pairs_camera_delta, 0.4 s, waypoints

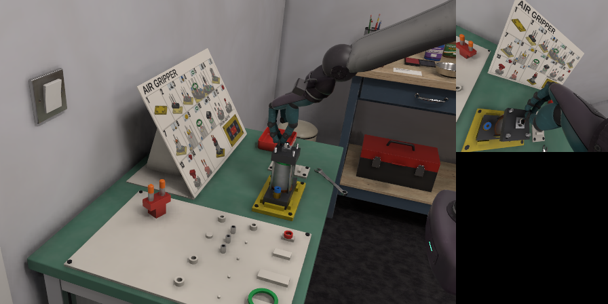R 128 -34 1043, -6 89 46, -73 -35 59, 0, tips 17 40 124, 24 55 126, 5 55 124, -10 42 56, -22 42 51. Base. Camera 588, 6 -89 -46

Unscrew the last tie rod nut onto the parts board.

position x=-1 y=-1 z=+1 rotation rx=+1.6 ry=-21.0 rz=-10.5 thumb thumb_x=+1 thumb_y=+9 thumb_z=-3 index index_x=-1 index_y=-5 index_z=-2 middle middle_x=+1 middle_y=-3 middle_z=-1 ring ring_x=+0 ring_y=+0 ring_z=+0 little little_x=+1 little_y=+0 little_z=+0 | base forward=+0 left=+0 turn_left=+0.0
